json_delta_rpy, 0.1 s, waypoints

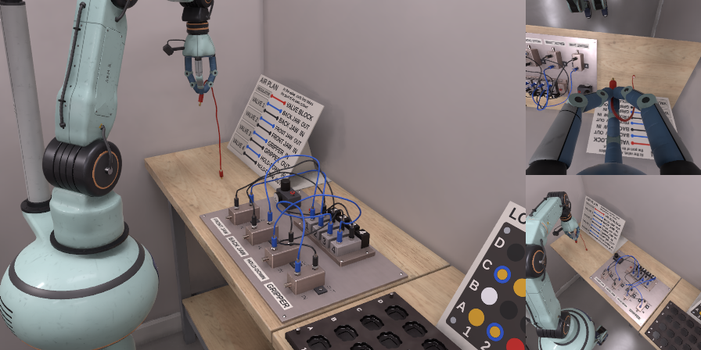R 410 226 342, -3 -5 -100, 57 82 -6, 1, tips 0 -9 147, 8 3 147, -8 5 147. Camera -279 -1015 755, 53 73 -44, 81 -59 -2

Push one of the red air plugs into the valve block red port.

{"arm": {"position": {"x": 0.2, "y": 0.4, "z": 0.0}, "grip": 0.00, "thumb": {"thumb_x": 0.0, "thumb_y": 11.5, "thumb_z": -6.5}, "index": {"index_x": -0.5, "index_y": -0.1, "index_z": -0.6}, "middle": {"middle_x": 4.1, "middle_y": -12.6, "middle_z": -4.8}}}
